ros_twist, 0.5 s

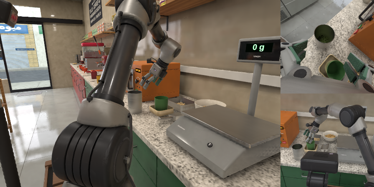R 670 452 1060, -25 51 -82, 90 44 0, 112. Camera 215 -398 1255, 41 88 -25, 90 -43 -1

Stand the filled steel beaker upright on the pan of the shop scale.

twist: {linear: {x: -0.063, y: 0.046, z: -0.007}, angular: {x: -0.01, y: 0.01, z: 0.09}}
gripper: {position: 0.112}
